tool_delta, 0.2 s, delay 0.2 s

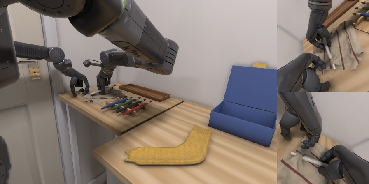R -188 258 796, 0 100 0, -48 0 88, 0, tips 16 40 124, 24 53 125, 6 53 125, -10 40 60, -22 40 55. L -297 258 764, -2 100 -2, -67 -3 -74, 37, tips 15 -20 125, 24 -73 126, 6 -73 125, -10 -40 66, -22 -39 60. Base. Camera 273, 1 30 95, 100 -3 0

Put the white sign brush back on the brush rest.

R500500500500500500519t499490500i500512500m500511500r500500505l500500504 L499501504499500500503t500501500i500496500m500498500r500500500l500500500 B500500500
